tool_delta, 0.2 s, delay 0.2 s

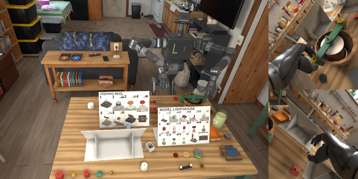R 312 880 1247, 3 99 -14, 24 -14 -96, 41, tips 15 19 124, 24 75 125, 6 75 125, -10 40 66, -21 40 59. L 704 954 1296, 0 100 -1, 42 1 91, 33, tips 15 -23 124, 24 -71 125, 6 -71 125, -10 -40 65, -22 -40 58. Base. Camera 1161, 3 58 81, 100 -6 0

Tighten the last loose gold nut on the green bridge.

R500500499500500500501t500500500i500500500m500500500r500500500l500500500 L499497498501499413501t500500500i500500500m500500500r500500501l500500501 B500500500
